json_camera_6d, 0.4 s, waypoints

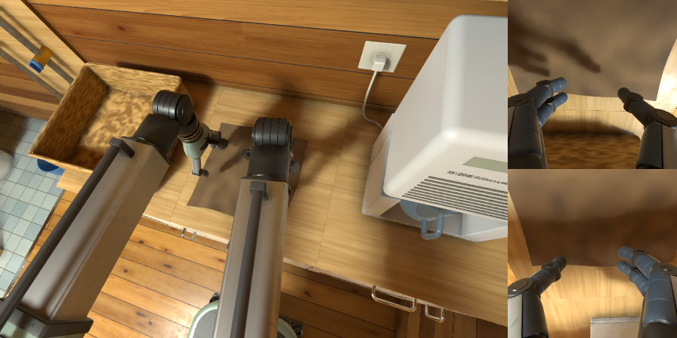R 70 30 679, 15 37 92, 30 -90 31, 71, tips 0 -45 146, 12 43 147, -12 43 147. L -121 -29 733, 15 37 92, -30 90 -31, 70, tips 0 44 146, 12 -43 147, -12 -43 147. Camera 705, -15 -36 -92
{"right": {"position": [0.070, 0.030, 0.679], "rotation": [-0.941, -0.230, 0.248, 0.302, -0.901, 0.310], "gripper": 0.071, "thumb": [0.000, -0.045, 0.146], "index": [0.012, 0.043, 0.147], "middle": [-0.012, 0.043, 0.147]}, "left": {"position": [-0.121, -0.029, 0.733], "rotation": [0.942, 0.232, -0.243, -0.302, 0.901, -0.312], "gripper": 0.070, "thumb": [0.000, 0.044, 0.146], "index": [0.012, -0.043, 0.147], "middle": [-0.012, -0.043, 0.147]}}

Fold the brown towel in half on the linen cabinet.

{"right": {"position": [0.074, 0.017, 0.707], "rotation": [-0.941, -0.230, 0.246, 0.302, -0.902, 0.309], "gripper": 0.071, "thumb": [0.000, -0.045, 0.146], "index": [0.012, 0.043, 0.147], "middle": [-0.012, 0.043, 0.147]}, "left": {"position": [-0.115, -0.029, 0.756], "rotation": [0.942, 0.230, -0.243, -0.300, 0.902, -0.309], "gripper": 0.071, "thumb": [0.000, 0.045, 0.146], "index": [0.012, -0.044, 0.147], "middle": [-0.012, -0.044, 0.147]}}
